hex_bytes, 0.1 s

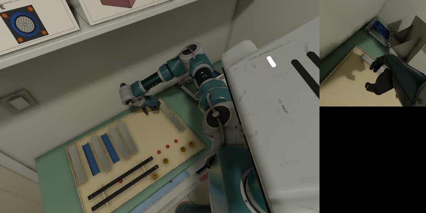R -100 720 594, 0 100 0, 83 0 56, 39, tips 15 20 125, 23 74 126, 6 74 125, -10 40 66, -21 39 59. Base. Camera 1649, -5 76 65, 100 7 0

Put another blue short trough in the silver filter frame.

8008008008008008009A18008008008008008008008008008008008008008008008FB8BE7FF
